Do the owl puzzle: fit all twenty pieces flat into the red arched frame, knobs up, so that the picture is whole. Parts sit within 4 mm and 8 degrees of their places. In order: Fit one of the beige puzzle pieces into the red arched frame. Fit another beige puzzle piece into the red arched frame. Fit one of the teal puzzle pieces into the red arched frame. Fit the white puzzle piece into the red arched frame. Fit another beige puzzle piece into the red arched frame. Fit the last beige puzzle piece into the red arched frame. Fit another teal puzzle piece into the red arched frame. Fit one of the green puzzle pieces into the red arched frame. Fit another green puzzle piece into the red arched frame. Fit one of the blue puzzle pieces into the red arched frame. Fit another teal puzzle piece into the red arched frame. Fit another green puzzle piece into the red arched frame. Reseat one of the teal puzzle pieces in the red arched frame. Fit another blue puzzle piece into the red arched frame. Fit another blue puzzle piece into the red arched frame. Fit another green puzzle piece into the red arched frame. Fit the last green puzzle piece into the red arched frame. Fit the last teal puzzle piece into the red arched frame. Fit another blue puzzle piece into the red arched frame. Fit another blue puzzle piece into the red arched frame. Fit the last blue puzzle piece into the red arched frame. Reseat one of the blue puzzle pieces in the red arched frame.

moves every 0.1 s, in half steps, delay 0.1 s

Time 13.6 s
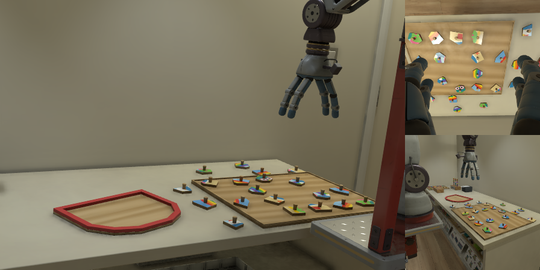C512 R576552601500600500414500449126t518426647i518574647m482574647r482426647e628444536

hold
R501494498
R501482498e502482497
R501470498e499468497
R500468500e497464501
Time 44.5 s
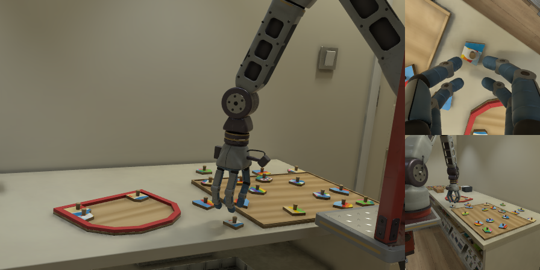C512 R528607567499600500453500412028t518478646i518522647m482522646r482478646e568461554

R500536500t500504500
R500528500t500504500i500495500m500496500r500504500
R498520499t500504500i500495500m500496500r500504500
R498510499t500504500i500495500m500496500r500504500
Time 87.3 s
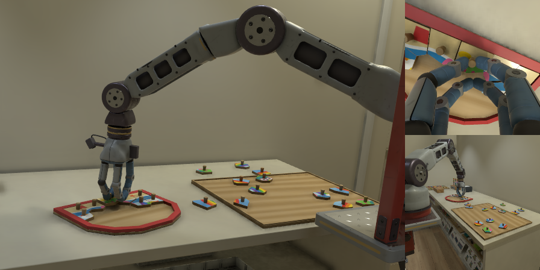C512 R457612576501600500530500595006t518489646i518511646m482506645r482495645e536502556

R500506500t500511495i500486495
hold
hold
R500494500
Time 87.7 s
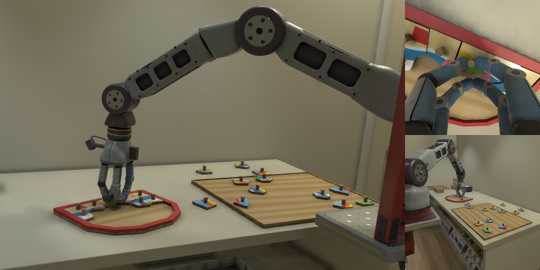C512 R456613575500600500530500595006t518488647i518510646m482506645r482495645e536503556

R500484500
R500476500
R499474497
R501476498
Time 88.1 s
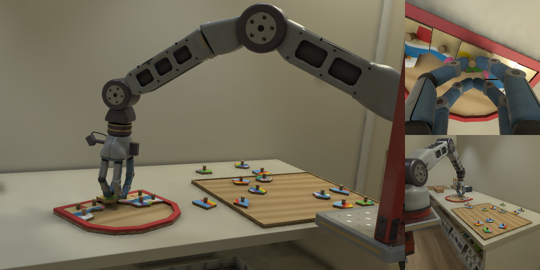C512 R457609575500600500530500595006t518489646i518511647m482506645r482495645e537501556

R502484501
R502492501
hold
hold
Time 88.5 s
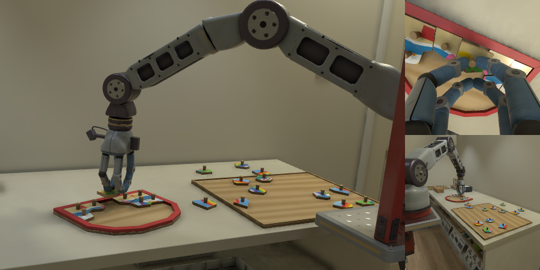C512 R457606575500600500530500595006t518489646i518511647m482506645r482495645e537499555

hold
R497510501
R496522502
R497526501
R500520500
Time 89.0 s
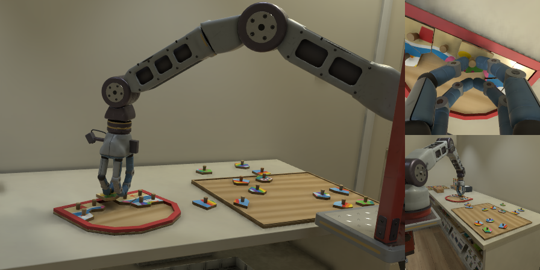C512 R456610575501600500530500595006t518489646i518511647m482506645r482495645e536502556

R500514500
R500512500
R498510499
R498510499
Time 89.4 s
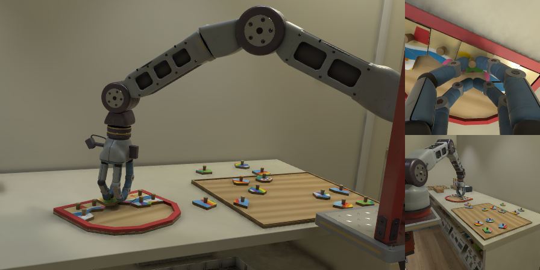C512 R456612575500600500530500595006t518489646i518511647m482506645r482495645e536503556

hold
hold
hold
R500502500t500506498i500493497m500494497r500506497
R502504501t500501500i500499500m500499500r500501500
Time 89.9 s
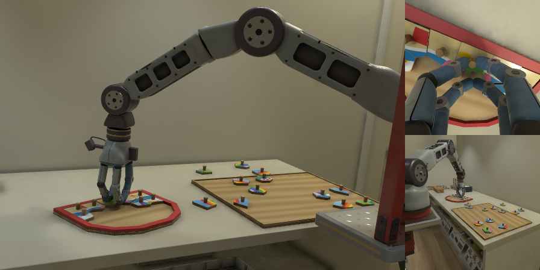C512 R456613575500600500530500595006t518489646i518511647m482506646r482495645e535503556

Rt500499500i500501500m500501500r500499500
hold
R500502500t500499499i500501499m500501499r500499499
R500498500i500501500
R500484500t500495500i500505500m500505500r500495500
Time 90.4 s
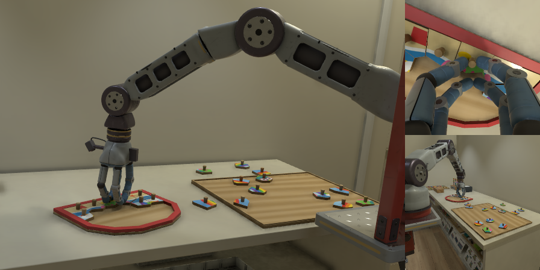C512 R456614575500600500530500595010t518487646i518513647m482508646r482493646e535504556

R506466501t500491500i500508500m500511501r500488501
R523456504500498500500t500491500i500508499m500512501r500486501
R544456512500494500500t500495500
R571470521500488500500t500499500i500503500m500505500
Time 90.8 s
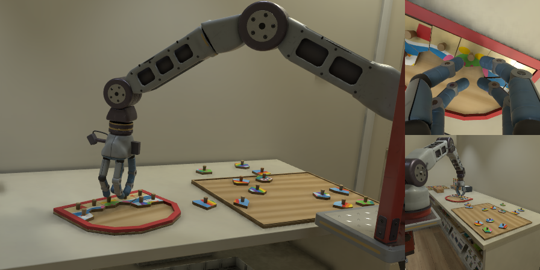C512 R460607576500600500529500596026t518478646i518520646m482518646r482482646e539495556

R592488529500484500500
R611496536500482500500
R622498542500480500500
R627498545498478499500
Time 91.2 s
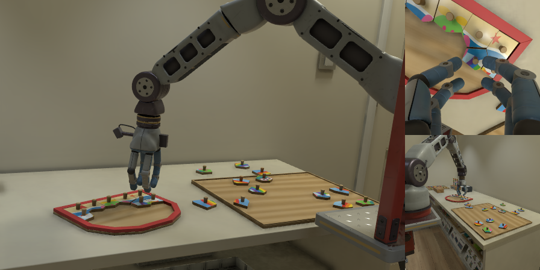C512 R480604582500600500517500598028t518478646i518522647m482521646r482479646e551480560

R629500546499478497500
R626498546501480498500
R625496544501480498500
R627498540501480498500
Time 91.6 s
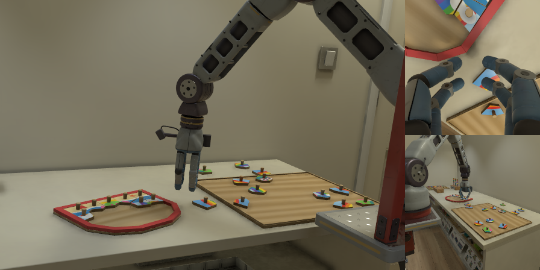C512 R506604592500600500502500600028t518478646i518522647m482522646r482479646e564469566

R629500537501478498500
R629504537498478499500
R628506538498480499500
R629504541501480498500
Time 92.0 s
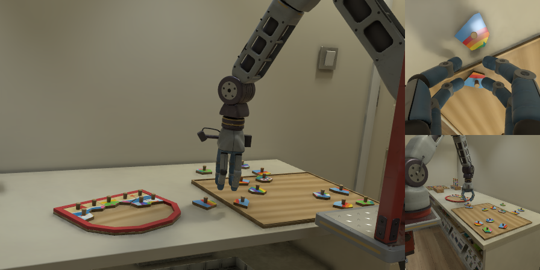C512 R534604600500600499486501599028t518478646i518522647m482522646r482479646e577461572

R628500543501480498500
R625500544501478498500
R623498543501478498500
R623498540501478498500
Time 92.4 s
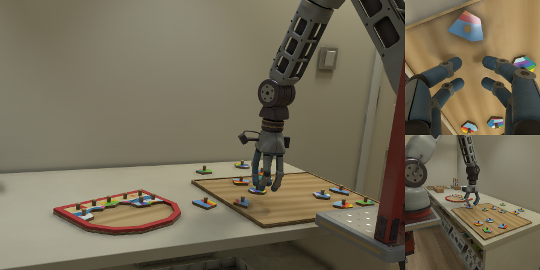C512 R560604608500600500471500596028t518478646i518522647m482522646r482479646e591457578

R623500535501480498500
R625500536501480498500
R628498536501480498500
R631500538499478497500
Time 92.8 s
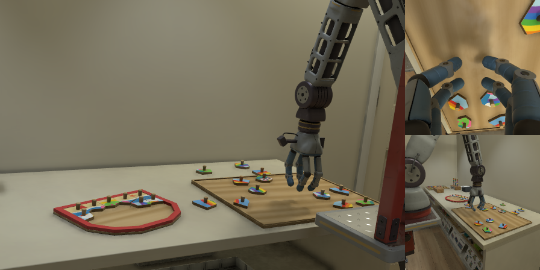C512 R586604616500600500458500591028t518478646i518522647m482522646r482479646e606455584

R631500538499478497500
R630502540501480498500
R628500538501480498500
R613502537501482498500
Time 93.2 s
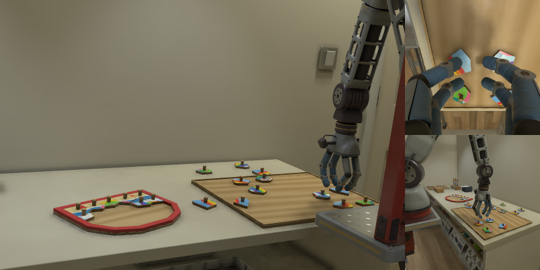C512 R614604624500600500444500583028t518478646i518522647m482522646r482479646e622454589

R596504531501484498500
R569506525501488498500
R548504517499492497500
R524500510
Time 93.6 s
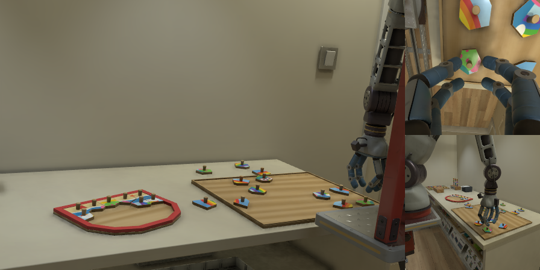C512 R632605629500600500436500577028t518478646i518522647m482522646r482479646e632456592

hold
R500500500500500500500
hold
hold
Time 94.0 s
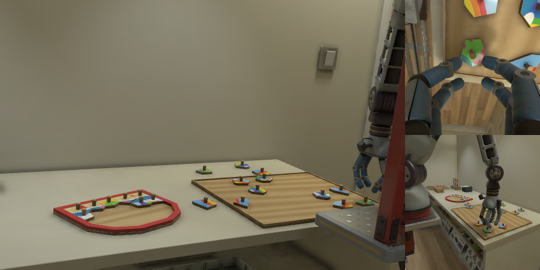C512 R634605630500600500435500576028t518478646i518522647m482522646r482479646e633456592

R499518502t500501500i500498500m500499500r500501500
R500534504t500504500i500495500m500496500r500504500
R500538504i500495500
R499528502t500504500i500495500m500496500r500504500
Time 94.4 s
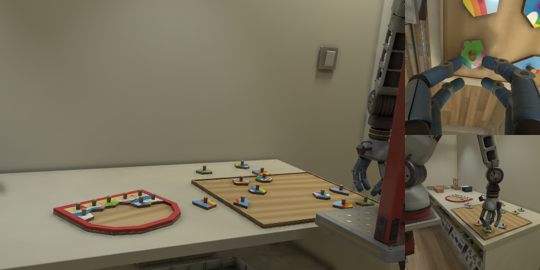C512 R634610630500600500435500576023t518480646i518520647m482520646r482480646e633460597

R497518501t500504500i500495500m500496500r500504500
R500508500t500504500i500495500m500496500r500504500
Rt500504500i500495500m500496500r500504500
Rt500504500i500495500m500496500r500504500
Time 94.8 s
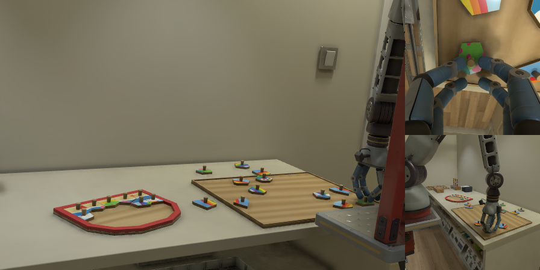C512 R634613631500600500435500576013t518485646i518514647m482515646r482485646e633461599

Rt500504500i500495500m500496500r500504500
Rt500499500i500499499m500496500r500504500
Ri500500499m500496500r500504500
Rm500496500r500504500
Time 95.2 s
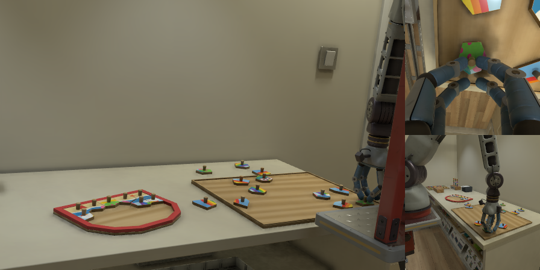C512 R634613631500600500435500576010t518486647i518512647m482511646r482489646e633461599

Rm500496500r500504500
R500498500m500496500r500505500
R501484498i500499500m500499500r500501500
R498470496t500505498i500493497m500494497r500506497
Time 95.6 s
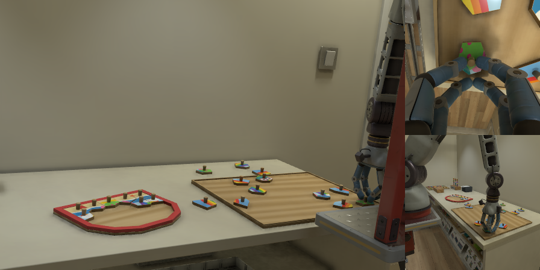C512 R634612631500600500435500576011t518485646i518512646m482507647r482493647e633460598

R481458493500504500500t500509497i500487495m500489494r500511494
R457460486500508500500t500511496i500485494m500486493r500514493
R428472476500512500500
R405490472500516500500
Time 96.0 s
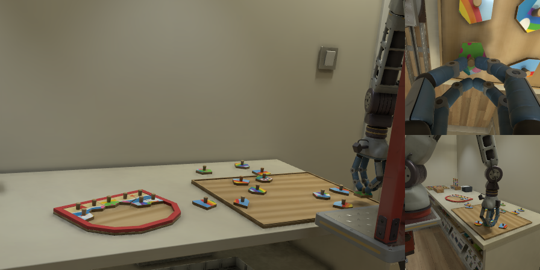C512 R628604628501600500438500579007t518487646i518510646m482506645r482495646e627455590

R385498462500520500500
R374500458500522500500
R371502452499522502500
R372504450499522502500
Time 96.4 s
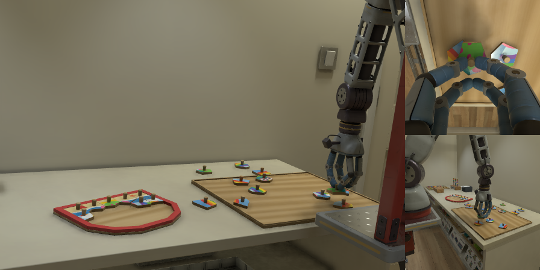C512 R603604621501600500450500587006t518487646i518510646m482506645r482495646e612454585

R370498449499522502500
R368494452499522502500
R368496452501522503500
R371502452501524503500
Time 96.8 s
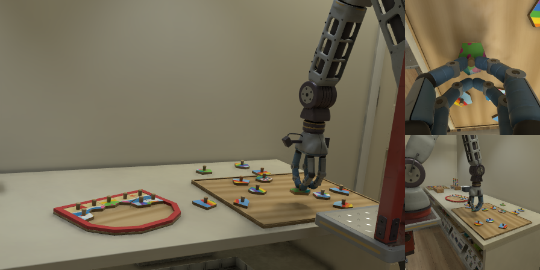C512 R576603610501600500464500593006t518487646i518510646m482506645r482495646e596455578

R373502451499524502500
R372502453499522502500
R372498453499522502500
R372498453499522502500
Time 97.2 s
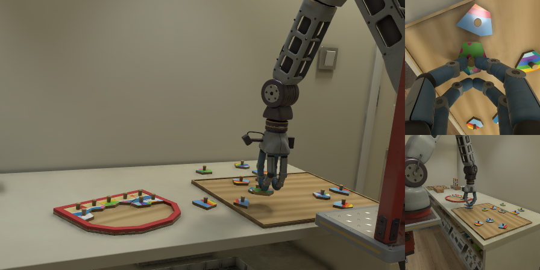C512 R550604600501600501480500598006t518487646i518510646m482506645r482495646e581458571

R370498456499522502500
R369500455499522502500
R370498453499524502500
R371496452499524502500
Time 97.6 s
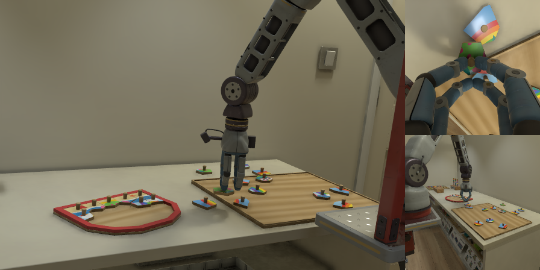C512 R523603591501600500497500600006t518487646i518510646m482506645r482495646e568464564

R371498454499522502500
R371502459499522502500
R372506462501522503500
R375510461501522503500
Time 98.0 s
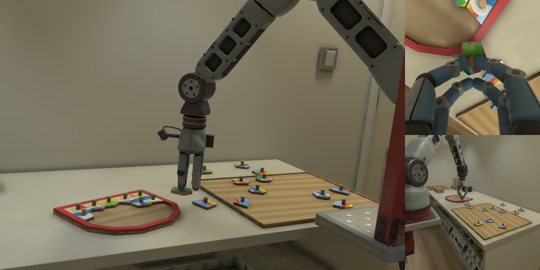C512 R495603582501600500513500599006t518487646i518510646m482506645r482495646e555474559

R384514460499520502500
R400516462500516500500
R429512470500512500500
R456510481499508502500
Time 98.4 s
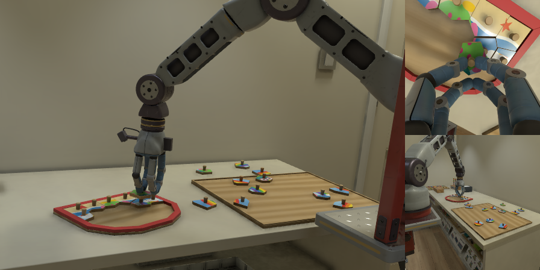C512 R473606573501600500526500596006t518487646i518510646m482506645r482495646e544487554

R479506492
hold
hold
hold
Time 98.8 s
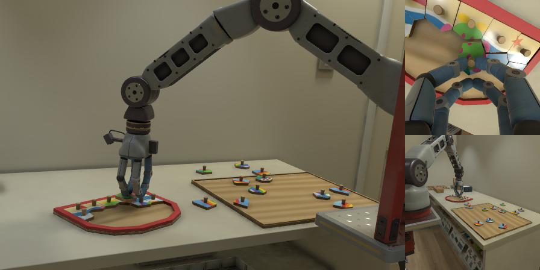C512 R469607572501600499529500596006t518487646i518510646m482506645r482495646e542489554

R502510501502498501500
R502520501502496501500
R503524499500496500500
R503520499
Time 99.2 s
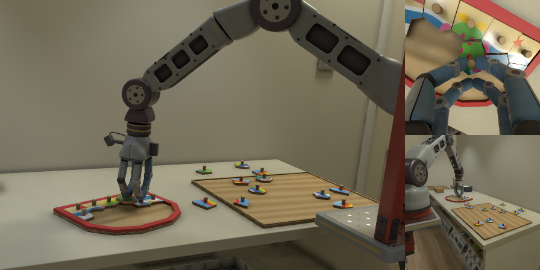C512 R469610572500600500527500596006t518487646i518510646m482506645r482495646e542490554

R501514498
R500512500
R498510503
R499508506
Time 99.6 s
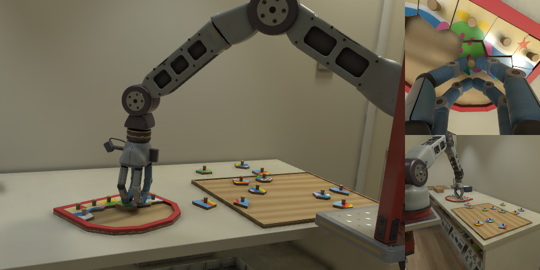C512 R469613572500600500527500596006t518487646i518510646m482506645r482495646e541492554

hold
hold
hold
R500502500t500505498i500493497m500493497r500507497
